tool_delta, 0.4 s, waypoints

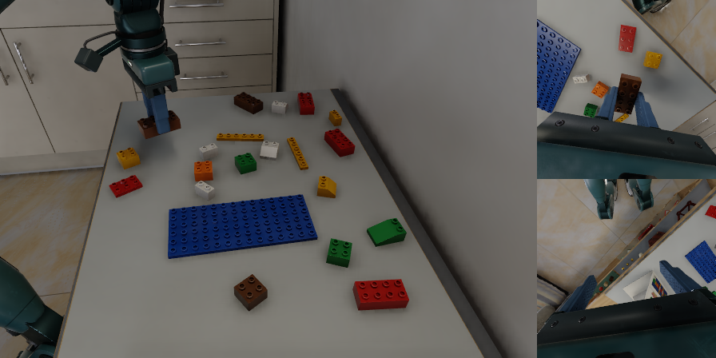R -347 178 160, 0 100 0, 41 0 91, 110. L -180 354 551, 0 100 0, -54 0 84, 30. Base. Camera 463, 1 66 75, 100 -2 0

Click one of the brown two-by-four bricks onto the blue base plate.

R500500500500500500500 L500500500500500500491 B511536374
